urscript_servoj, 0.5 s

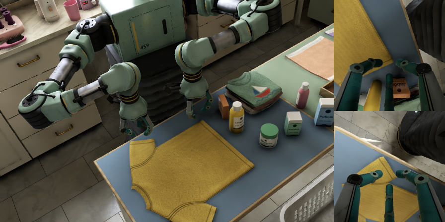R joints 82 48 -74 130 -133 126 122, 378 -204 886, 0 0 -100, -10 99 0, 35, tips 0 -26 146, 22 13 147, -22 13 147. L joints 100 15 -96 110 -113 100 -106, 408 2 896, 0 0 -100, -98 -18 0, 36, tips 0 26 147, 22 -13 146, -22 -13 146. Torso joints 276. Base. Camera 1143 -354 1704, -68 23 -70, 43 89 -12
servoj([1.4253, 0.8389, -1.2938, 2.2754, -2.3148, 2.1941, 2.1218]) # right
rq_move(192) # right
set_thumb([0.000, -0.026, 0.146]) # right
set_index([0.022, 0.013, 0.147]) # right
set_middle([-0.022, 0.013, 0.147]) # right
servoj([1.7532, 0.2578, -1.6814, 1.9253, -1.9697, 1.7489, -1.8495]) # left
rq_move(190) # left
set_thumb([0.000, 0.026, 0.147]) # left
set_index([0.022, -0.013, 0.146]) # left
set_middle([-0.022, -0.013, 0.146]) # left
set_torso([0.276])
set_base([0.000, 0.000, 0.0000])

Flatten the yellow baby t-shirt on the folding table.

servoj([1.4094, 0.8379, -1.2997, 2.2777, -2.3259, 2.1828, 2.1248]) # right
rq_move(191) # right
servoj([1.7273, 0.2536, -1.7034, 1.9322, -1.9920, 1.7233, -1.8584]) # left
set_thumb([0.000, 0.026, 0.146]) # left
set_index([0.023, -0.013, 0.146]) # left
set_middle([-0.023, -0.013, 0.146]) # left
